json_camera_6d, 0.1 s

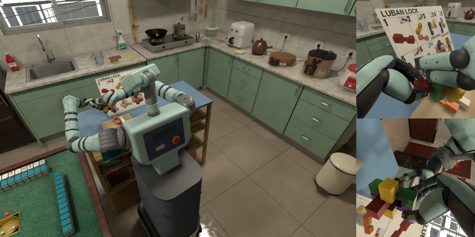R -514 -112 1330, -9 -4 100, -100 4 -9, 32, tips 13 17 104, 18 62 105, 4 62 105. L -550 -78 1358, 69 53 49, 9 62 -78, 16, tips 13 -24 104, 20 -51 105, 4 -52 105. Base. Camera 927, -1 -78 -62
{"right": {"position": [-0.514, -0.112, 1.330], "rotation": [0.038, 0.998, 0.041, -0.995, 0.042, -0.086], "gripper": 0.032, "thumb": [0.013, 0.017, 0.104], "index": [0.018, 0.062, 0.105], "middle": [0.004, 0.062, 0.105]}, "left": {"position": [-0.550, -0.078, 1.358], "rotation": [0.719, -0.583, -0.379, 0.087, 0.616, -0.783], "gripper": 0.016, "thumb": [0.013, -0.024, 0.104], "index": [0.020, -0.051, 0.105], "middle": [0.004, -0.052, 0.105]}, "base": [0.000, 0.000, 0.000]}

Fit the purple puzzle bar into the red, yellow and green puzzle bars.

{"right": {"position": [-0.513, -0.112, 1.309], "rotation": [0.029, 0.999, 0.035, -0.996, 0.032, -0.083], "gripper": 0.032, "thumb": [0.013, 0.017, 0.104], "index": [0.018, 0.062, 0.105], "middle": [0.004, 0.062, 0.105]}, "left": {"position": [-0.550, -0.078, 1.357], "rotation": [0.718, -0.583, -0.379, 0.087, 0.616, -0.783], "gripper": 0.001, "thumb": [0.019, -0.056, 0.089], "index": [0.016, -0.029, 0.094], "middle": [0.004, -0.042, 0.100]}, "base": [0.000, 0.000, 0.000]}
